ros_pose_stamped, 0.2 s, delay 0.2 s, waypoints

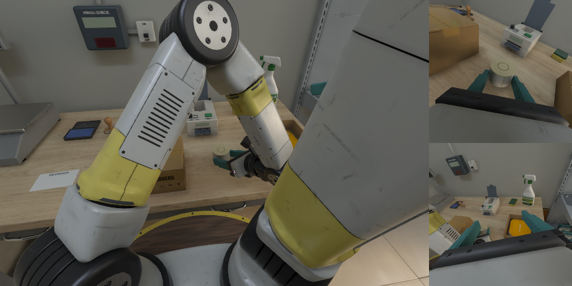R 347 -355 341, 83 34 -45, 39 -92 2, 110. L 463 -130 37, 78 40 -48, 47 -88 2, 60. Camera -52 -16 514, 78 -12 -62, -15 -99 0
right_pose: {position: {x: 0.3468, y: -0.3545, z: 0.3413}, orientation: {x: -0.833, y: -0.173, z: -0.517, w: 0.095}}
right_gripper: {position: 0.1100}
left_pose: {position: {x: 0.4634, y: -0.1297, z: 0.0371}, orientation: {x: -0.834, y: -0.216, z: -0.495, w: 0.114}}
left_gripper: {position: 0.0605}

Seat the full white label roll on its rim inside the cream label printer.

right_pose: {position: {x: 0.3466, y: -0.3536, z: 0.3416}, orientation: {x: -0.833, y: -0.174, z: -0.517, w: 0.094}}
left_pose: {position: {x: 0.4744, y: -0.1268, z: 0.1026}, orientation: {x: -0.855, y: -0.314, z: -0.409, w: 0.058}}
left_gripper: {position: 0.0507}
